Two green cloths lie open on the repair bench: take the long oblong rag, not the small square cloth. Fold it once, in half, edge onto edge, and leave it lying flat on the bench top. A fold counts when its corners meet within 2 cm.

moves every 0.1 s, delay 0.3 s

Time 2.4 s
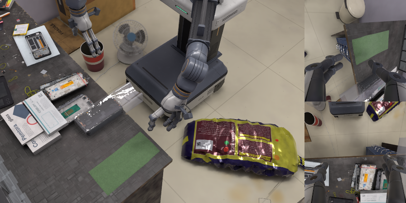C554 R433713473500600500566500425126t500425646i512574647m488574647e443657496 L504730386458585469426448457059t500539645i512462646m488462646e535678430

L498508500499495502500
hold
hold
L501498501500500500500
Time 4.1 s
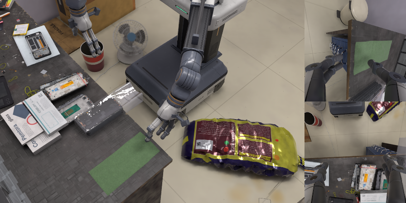C554 R433713473500600500566500425126t500425646i512574647m488574647e443657496 L500740384458582461440443444059t500539645i512462646m488462646e532690432

L497511501t500499500i500501500m500501500
L500505502
L503504504500500501500t500501500i500499500m500499500
L508506508496500505500
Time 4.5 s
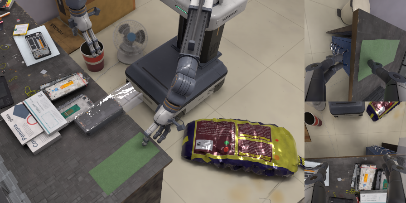C554 R433714473500600500566500425126t500425646i512574647m488574647e443657496 L498748384458582461440443444057t500538645i512463646m488463646e530696432

L513506513492500508500
L515505515491500509500t500495500
L513503512493500508500t500499500i500503500m500503500
L507496506496500505500t500492500i500505500m500505500
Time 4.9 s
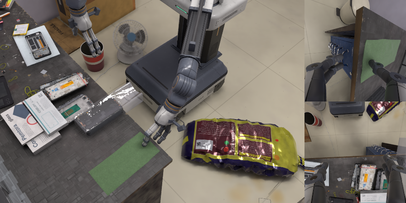C554 R433713473500600500566500425126t500425646i512574647m488574647e443657496 L498750385456579458442439445061t500542645i512464646m488464646e532699435

L502489502t500499500i500503500m500503500
L496488498t500498500
L494492496t500491499i500507499m500507499
L493495494t500496500i500503500m500503500
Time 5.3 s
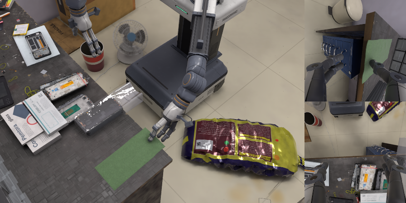C554 R433713473500600500566500425126t500425646i512574647m488574647e443657496 L503751389448570451449428452059t500541645i512465646m488465646e540705444

L494495494t500489500i500505500m500505500
L494495495t500496501i500504501m500504501
L494495495t500492500i500504500m500504500
L496495497501500498500i500505500m500505500
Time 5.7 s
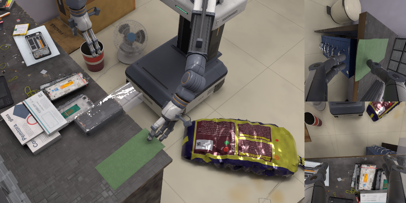C554 R433713473500600500566500425126t500425646i512574647m488574647e443657496 L501748387448570451450428452046t500534645i512470646m488470646e538702442

L499494500503500496500t500495500i500505500m500505500
L500494502504500495500t500495500i500505500m500505500
L501494502505500495500t500492500i500505500m500505500
L501495502505500496500t500495500i500505500m500505500
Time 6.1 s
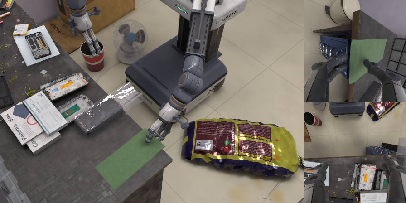C554 R433713473500600500566500425126t500425646i512574647m488574647e443657496 L499746385448570451449429452036t500527645i512474647m488474647e536701439

L501497502505500496500t500495500i500505500m500505500
L501499502504500495500t500495500i500505500m500505500
L502500502504500495500t500495500i500505500m500505500
L503501503t500495500i500505500m500505500
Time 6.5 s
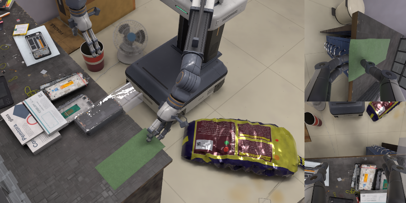C554 R433713473500600500566500425126t500425646i512574647m488574647e443657496 L499745385453577456444436447023t500520645i512480647m488480647e534696437

L504502503501500499500t500495500i500505500m500505500
L504502504t500497500i500505500m500505500
L504501505t500498499i500505500m500505500
L504499505t500498499i500505500m500505500
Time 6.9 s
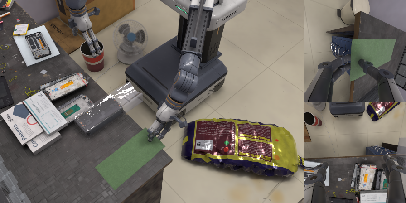C554 R433713473500600500566500425126t500425646i512574647m488574647e443657496 L500746386458582460441442444013t500516646i512486647m488486647e532695435

L504497504i500505500m500505500
L503495502i500505500m500505500
L501492501i500505500m500505500
L500490501i500505500m500505500
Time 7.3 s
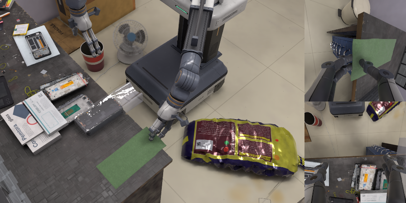C554 R433713473500600500566500425126t500425646i512574647m488574647e443657496 L501746387458582460441442444009t500517646i512491647m488491647e533695436

L500487501t500494498i500504498m500504498
L500479501t500483493i500511494m500511494
L500470501t500475487i500517490m500517490
L500463501t500476487i500517490m500517490
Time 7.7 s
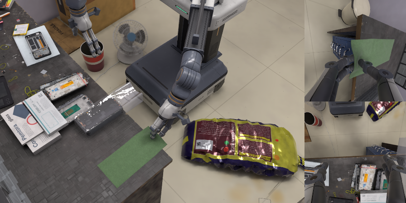C554 R433713473500600500566500425126t500425646i512574647m488574647e443657496 L502743388458582461441442444002t500515646i512497647m488497647e533693437

L500462501
L500468501
L500476501
L500486501
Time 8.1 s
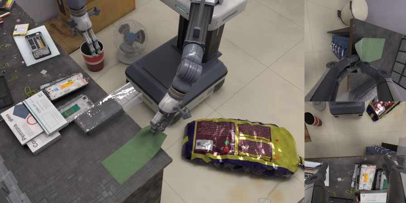C554 R433713473500600500566500425126t500425646i512574647m488574647e443657496 L501733388458582461441442444000t500510644i512500645m488499645e533684437

L501494501
hold
hold
L500498501
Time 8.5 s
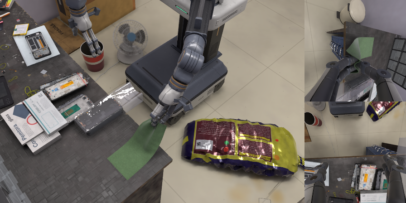C554 R433713473500600500566500425126t500425646i512574647m488574647e443657496 L501723388458582461441443444000t500509644i512500645m488499645e533676436

hold
hold
L493499494499500499500
L484501487497500498500
L474505478495499496500
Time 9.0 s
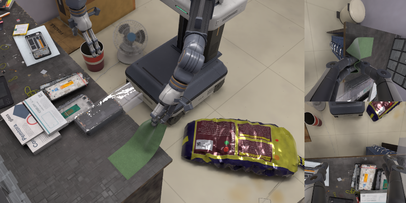C554 R433713473500600500566500425126t500425646i512574647m488574647e443657496 L502723388458582461441442444000t500509644i512500645m488499645e533676436

L469510472493499495500
L467516469492499495500
L468521471493500496500
L473523476493500496500
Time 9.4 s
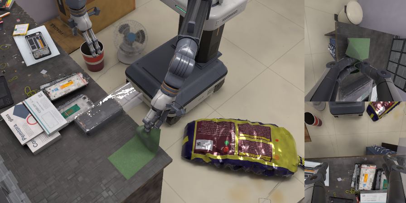C554 R433713473500600500566500425126t500425646i512574647m488574647e443657496 L494725381462582457439442446000t500509644i512500645m488499645e527677433

L479523482494499497500
L486517489496499498500
L492510494497500498500i500516491
L496504497t500485492i500509494m500510494
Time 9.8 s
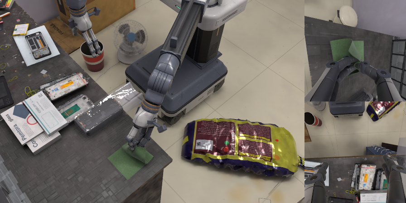C554 R433714473500600500566500425126t500425646i512574647m488574647e443657496 L482734369467579449435442451000t500509644i512500645m488499645e513685424

L497500499498500499500t500495498i500498499m500499499
L494496498495500497500t500507501i500485501m500486501
L490495496491500494500t500505502i500488502m500489502
L488494495488501492500t500513502i500482502m500483501
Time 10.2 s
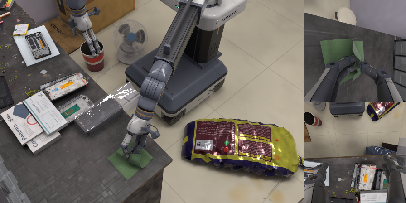C554 R433713473500600500566500425126t500425646i512574647m488574647e443657496 L479739365469578446434441453000t500509644i512499645m488499645e508690422

L488493495488501491500t500505501i500493501m500493501
L488493496488501491500t500507500i500493500m500493500
L489494495488501492500t500503500
L489497496487501491500t500504500i500497500m500496500
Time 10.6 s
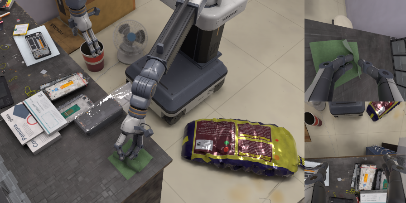C554 R433714473500600500566500425126t500425646i512574647m488574647e443657496 L475737363475573437428442461015t500517646i512484647m488485647e502692424

L490499496486501490500t500503500i500497500m500497500
L490501497486501490500
L492500497487502491500
L494500499491501494500
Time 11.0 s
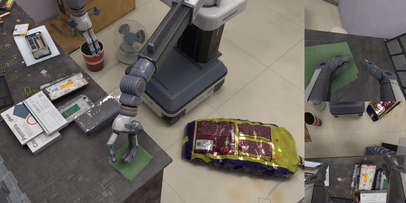C554 R433713473500600500566500425126t500425646i512574647m488574647e443657496 L470736361483564425420446472024t500522646i512480646m488480647e494695428

hold
hold
hold
L501491502503500502500
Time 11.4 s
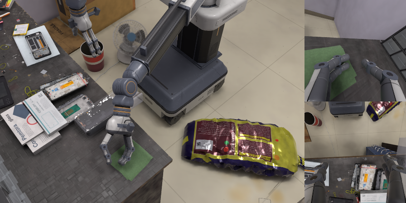C554 R433713473500600500566500425126t500425646i512574647m488574647e443657496 L467737359489554416414452481027t500523645i512478646m488478647e488701432

L503482503506500505500t500504500i500496500m500496500
L507473505510499508500t500512500i500487500m500487500
L510469507514499509500t500504500i500496500m500496500
L512466510515499510500t500509500i500491500m500491500
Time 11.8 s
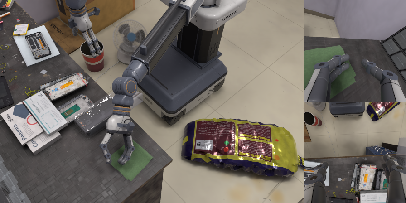C554 R433714473500600500566500425126t500425646i512574647m488574647e443657496 L467735359488555418415451480028t500523645i512478646m488478647e488700432

L513467512515499511500t500513500i500487500m500486500
L516469515515499511500t500522500i500478500m500478500
L518472517515499511500t500525500i500473500m500473500
L520475518515499511500t500526500i500473500m500476500
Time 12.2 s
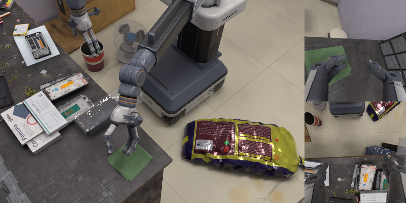C554 R433713473500600500566500425126t500425646i512574647m488574647e443657496 L471723363480568429423445469045t500532646i512469647m488469647e494685429

L521478519516499511500t500523500i500478500m500478500
L523481520516499510500t500515500
L523483520515499510500i500490499m500489499
L518488516511500508500t500506499
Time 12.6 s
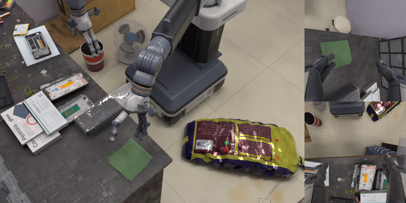C554 R433713473500600500566500425126t500425646i512574647m488574647e443657496 L478713370470577444433441455105t500562646i512439647m488440648e505670428

L512492511507500505500t500503499
L506496506
hold
L500498501500500500500
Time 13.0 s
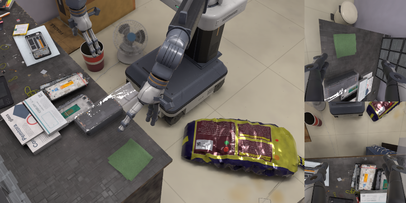C554 R433713473500600500566500425126t500425646i512574647m488574647e443657496 L486707377460582458441442444126t500574646i512426646m488426647e518662427

hold
hold
hold
hold
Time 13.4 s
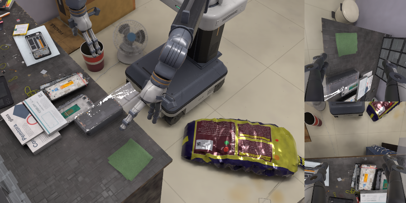C554 R433714473500600500566500425126t500425646i512574647m488574647e443657496 L487707378459582460441443443126t500575645i512425646m488426647e520662426

hold
hold
hold
hold
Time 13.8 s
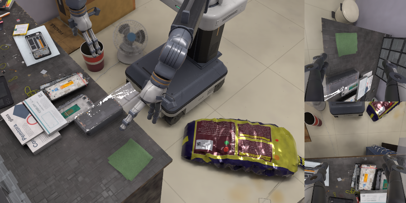C554 R433713473500600500566500425126t500425646i512574647m488574647e443657496 L487707378459582460441443443126t500575645i512425646m488426647e520662426

done
